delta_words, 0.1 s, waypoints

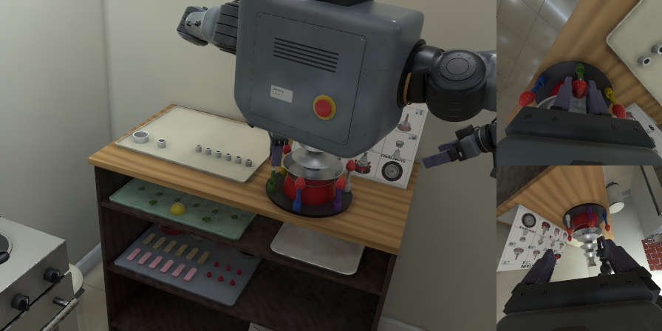R 542 591 1178, -58 64 50, -65 0 -76, 94. L 136 736 1368, 0 100 0, -11 0 99, 29. Base. Camera 861, 4 49 87, 100 -7 0

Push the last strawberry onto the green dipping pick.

R right 0 tipaway 0 L left 4 down 2 away 2 tipaway 0 close 5 B500500500
